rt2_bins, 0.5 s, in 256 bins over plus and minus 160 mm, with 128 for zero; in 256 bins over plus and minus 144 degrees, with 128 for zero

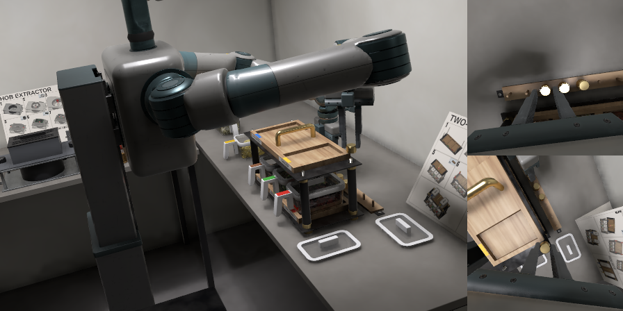R 572 -90 238, 0 0 -100, 80 -60 0, 27. L 642 177 45, 0 0 -100, 0 -100 0, 41. Base. Camera -117 -1295 820, 25 89 -39, 94 -32 -12

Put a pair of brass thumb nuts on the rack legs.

0 128 128 128 128 128 128 255 128 128 126 128 128 128 254 128 128 128
